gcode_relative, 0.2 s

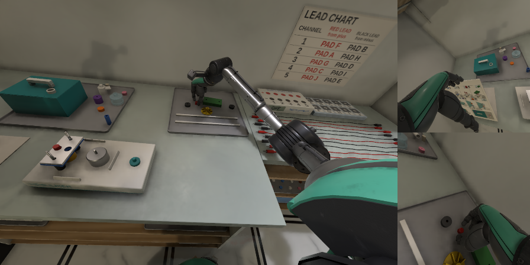R 680 -375 844, 0 0 -100, 100 -1 0, 13, tips 15 27 124, 15 67 125, 6 44 74, -10 40 66, -21 39 59. L 590 287 1179, -1 0 -100, -100 -1 1, 96, tips 15 12 123, 21 -106 124, 4 -106 125, -13 -107 122, -28 -104 102. Base. Head -31 33. Camera 170 -45 1220, 59 -43 -69, -50 -86 11

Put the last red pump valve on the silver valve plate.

T1 G91 G1 X0.3 Y0.1 Z-2.7 A0.0 B0.0 C0.0 S13.0
